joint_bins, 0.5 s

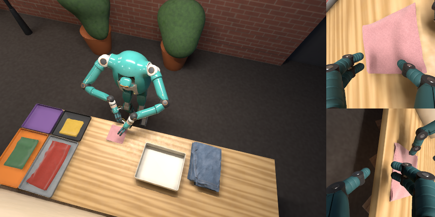R joints 46 41 -64 118 -158 55 -114, 427 3 824, 52 50 -69, 73 17 66, 41, tips 0 -29 145, 12 28 146, -12 28 146. L joints 64 48 -64 95 -118 47 -134, 557 69 866, 43 -46 -78, -83 14 -54, 66, tips 0 42 145, 12 -41 146, -12 -41 146. Torso joints 486. Base. Camera 1098 512 2483, -48 -6 -87, -23 97 5

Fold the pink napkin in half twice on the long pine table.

145 142 135 131 168 132 123 132 128 124 128 128 133 128 128 133 128 128 128 128 127 129 128 127 133 128 128 128 128 128 128 128 128 128 128 128 128 128
